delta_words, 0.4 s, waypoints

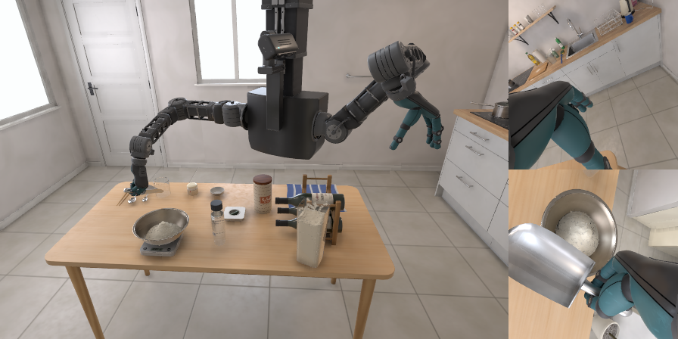R -559 658 1141, -66 75 3, 58 54 -61, 0, tips 16 47 121, 22 54 125, 6 46 121, -10 43 56. L 403 280 701, -4 100 -5, -99 -4 -14, 96, tips 15 12 123, 21 -106 124, 4 -106 125, -13 -107 122. Base. Camera 889, -1 44 90, 100 2 0

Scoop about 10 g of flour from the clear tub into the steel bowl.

R right 3 up 5 near 10 ccw 3 tipleft 1t502523488i497483493m499496497r500499500 L right 0 tipaway 0 B500500500
